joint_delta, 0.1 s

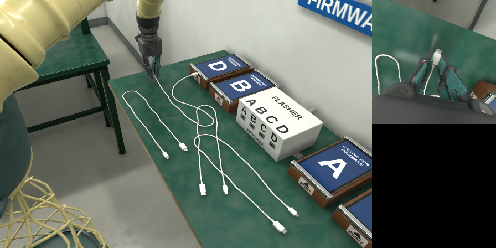R joints 113 -9 41 86 -52 -45 -10, 715 199 868, 0 0 -100, 98 -20 0, 15. Torso joints 705. Base. Camera 158 -675 1503, 48 57 -67, 76 -65 0

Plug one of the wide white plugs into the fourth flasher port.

R541541490558506508553485 B500500500
